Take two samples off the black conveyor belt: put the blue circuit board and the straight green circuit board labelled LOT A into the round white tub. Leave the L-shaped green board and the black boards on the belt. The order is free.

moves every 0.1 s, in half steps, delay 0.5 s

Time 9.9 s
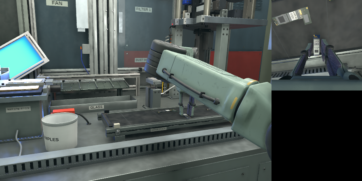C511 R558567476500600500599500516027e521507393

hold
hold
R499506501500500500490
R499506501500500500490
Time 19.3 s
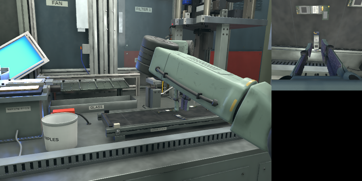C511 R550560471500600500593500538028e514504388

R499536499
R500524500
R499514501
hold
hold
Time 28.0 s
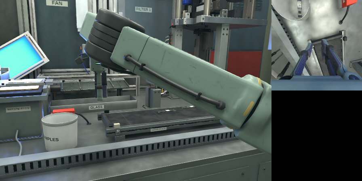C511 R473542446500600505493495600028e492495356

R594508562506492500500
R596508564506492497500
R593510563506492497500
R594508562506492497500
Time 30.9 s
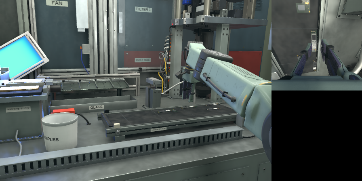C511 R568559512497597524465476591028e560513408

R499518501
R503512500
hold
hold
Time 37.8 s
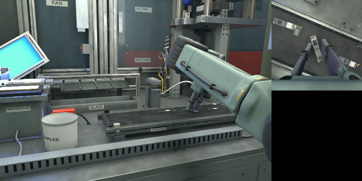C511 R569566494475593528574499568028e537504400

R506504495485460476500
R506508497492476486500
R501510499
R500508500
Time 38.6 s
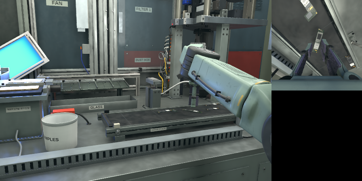C511 R570563492500600500527500596028e547511405

R496516507500542500500
R496524507500542500500
R498528504500530500500
R497526503500516500500
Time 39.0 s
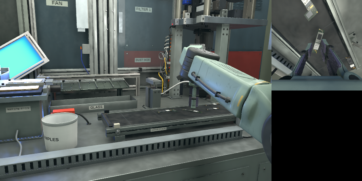C511 R570563493500600500526500596028e548511405

R497524503
R499518501
hold
hold
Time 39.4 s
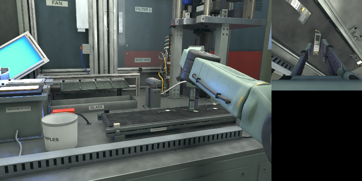C511 R570567494500600500548500587028e548514406

R497518503500500500490
R497518503500500500490
R497518503500500500490
hold
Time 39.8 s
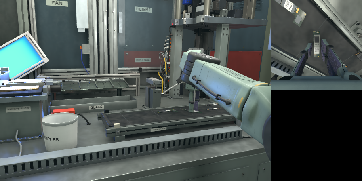C511 R570568494500600500553500585028e549514406

R500518503500498500490
R500518503500498500490
R500518503500500500493
hold
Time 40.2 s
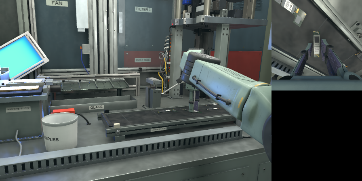C511 R570568494500600500553500585021e549514406

R500516503
R500502503
R501490499
R506488478500506500500
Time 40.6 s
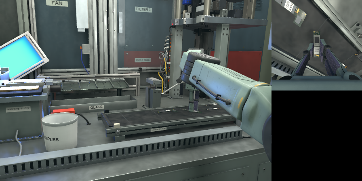C511 R569568494500600500552500585018e548514406

R513488452500514500500
R517496440500520500500
R517500442499518499500
R512502461499512499500
R506504483
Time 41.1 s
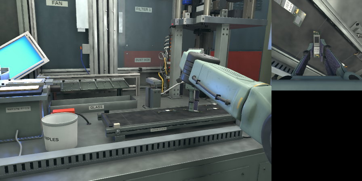C511 R570567493500600500554500584017e546513405

R501506499
hold
hold
hold
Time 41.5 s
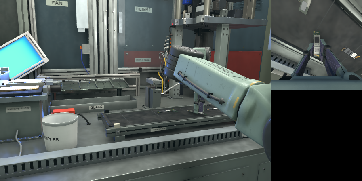C511 R573567482499600501563500577017e533509400

R500500500500500500514
R500500500500500500510
hold
hold
R501502499
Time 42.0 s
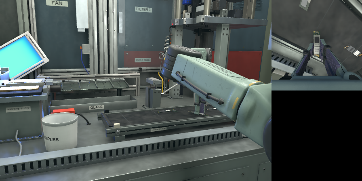C511 R573568482500600500564500577017e533509401

R504504496
R504506496
R504508499
R501508501
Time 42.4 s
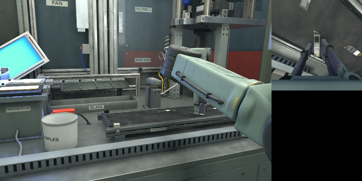C511 R573568482500600500564500577028e533509401

hold
R500506500
hold
hold
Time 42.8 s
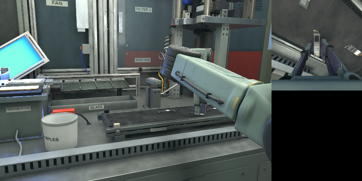C511 R574568481500600500564500577028e533510400

R500506500500500500484
hold
hold
hold
hold
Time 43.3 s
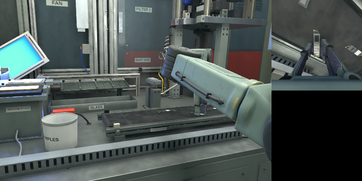C511 R574568481500600500564500577028e533510401

hold
hold
hold
R500494500
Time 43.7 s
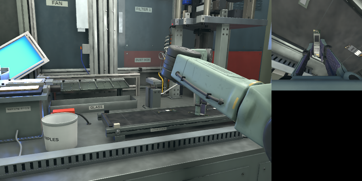C511 R574568481500600500564500577019e533510401

R497472500
R490450495
R480440491
R480452491
R489474497
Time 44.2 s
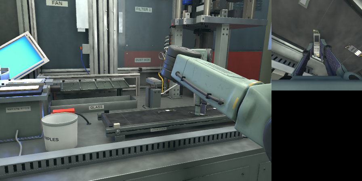C511 R574568481500600500564500577019e533510401

R497494500
R500500500500500500490
hold
R500500500500500500500
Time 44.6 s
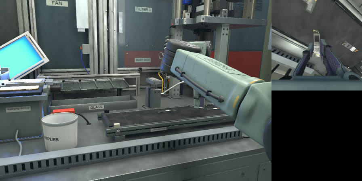C511 R571558480500600500564500577019e531504398

hold
hold
hold
R473484489500496500500
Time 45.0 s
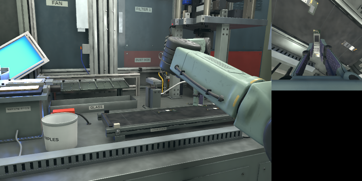C511 R570557480500600500564500577019e531504398

R447468479500492500500
R422454467500488500500
R413452461499486499500
R404456459499484499500
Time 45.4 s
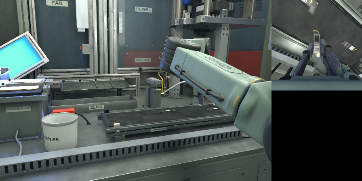C511 R571557480500600500564500577019e532504398

R399462458499484501500
R398474456499484501500
R397482455499484501500
R391490455499484499500
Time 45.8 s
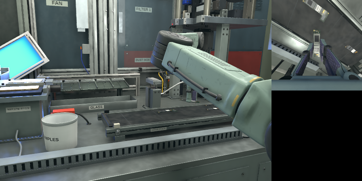C511 R557549474500600501558500582019e521499391

R394494455499486499500
R394498455500486500500
R395498453499484501500
R397498455499484501500
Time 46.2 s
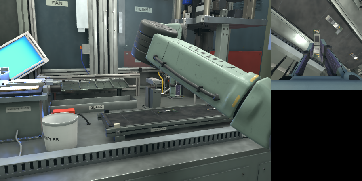C511 R536543465500600500548500588019e509495379

R395498456500484500500
R394498455500486500500
R394498455500486500500
R392498453499484501500
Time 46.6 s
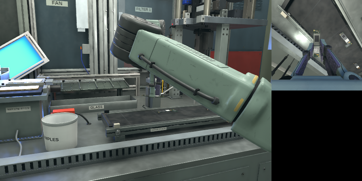C511 R514542455500600500538500592019e499494367

R395498456499484501500
R394496455499484501500
R392498453500484500500
R394498455500486500500
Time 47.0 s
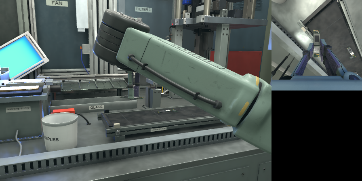C511 R492542446500600500528500596019e492495356

R394498455499486501500
R395498456500484503500
R395500453501484501500
R406512459501490501500
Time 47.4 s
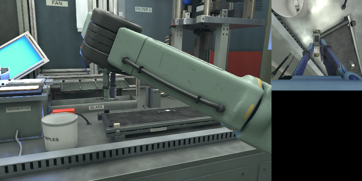C511 R470541436501600500517500599019e488496349

R417526465499494501500
R450536482
R475538491
R492526497
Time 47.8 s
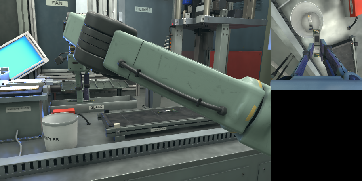C511 R449541427501600500506500600019e487498347

hold
hold
hold
hold
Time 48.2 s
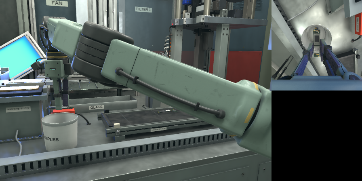C511 R437547422500600499504501600019e485502348

hold
R504526502
R504552502
R501582501
R500592500
R500594500
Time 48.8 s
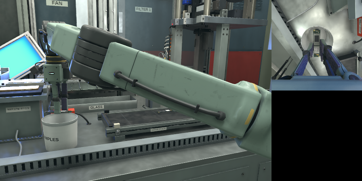C511 R437548422500600500504500600019e485503347

R500582500
R500564500
R500546500
R500522500
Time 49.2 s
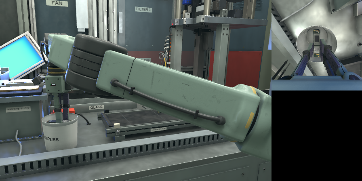C511 R437563422500600499504501600019e482509344

hold
hold
hold
hold
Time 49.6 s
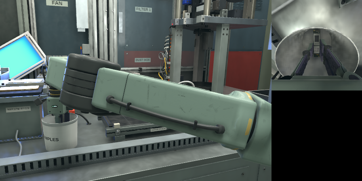C511 R437577422500600499504501600019e481515343

R500500500500500500514
R500500500500500500509
hold
hold
R500494500
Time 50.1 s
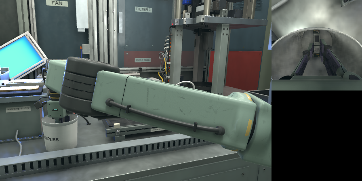C511 R437578422500600500504500600019e480515343

R500470500
R500438500
R501410501
R500396500
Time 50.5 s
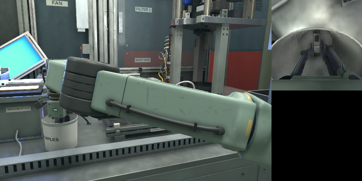C511 R437578422500600500504500600028e480515343

R500388500
R503388497
R510396493
R517404486
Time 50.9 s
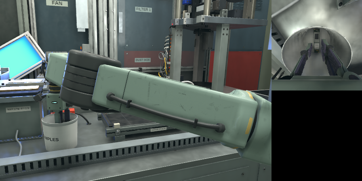C511 R437567422500600500504500600028e482510344

R522422482
R523444481
R516470488
hold
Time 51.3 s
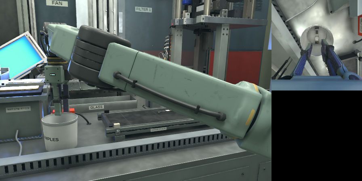C511 R438544421500600500504500600028e486500347

hold
hold
hold
hold
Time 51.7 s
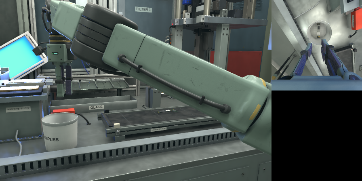C511 R442532418500600500504500600028e487494343

hold
hold
hold
hold
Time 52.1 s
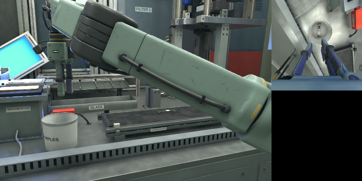C511 R442532418500600500504500600028e487494343

hold
hold
hold
hold
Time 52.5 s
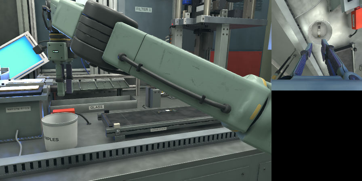C511 R442532418500600500504500600028e487494344

hold
hold
hold
hold
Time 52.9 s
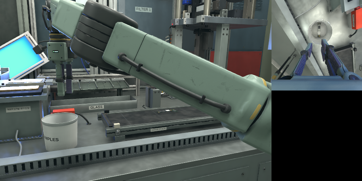C511 R442532418500600500504500600028e487494344

done
